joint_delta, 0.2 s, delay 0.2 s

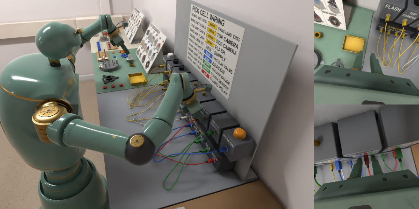R joints 101 42 -74 94 99 -103 81, 651 -232 177, 50 0 -87, 0 -100 0, 27. L joints 88 83 -41 126 129 -119 81, 455 383 256, 50 0 -87, 0 -100 0, 22. Torso joints 228. Camera 281 -844 742, 23 78 -58, 96 -29 0

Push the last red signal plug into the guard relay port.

R507501500503510492505495
